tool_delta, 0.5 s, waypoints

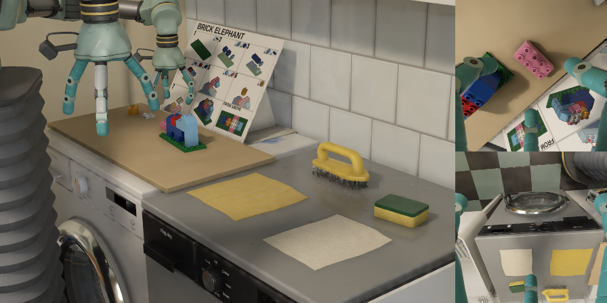R -203 346 1178, 0 100 0, -4 0 100, 142, tips 0 -82 147, 71 41 147, -71 41 147. L -175 562 2028, 0 100 0, -28 0 96, 84, tips 0 50 147, 43 -25 147, -43 -25 147. Base. Camera 664, -1 34 94, 100 3 0

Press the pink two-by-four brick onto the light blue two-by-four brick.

R500500500 L501517529501500469499t500499499i500500500m499500500 B500500500
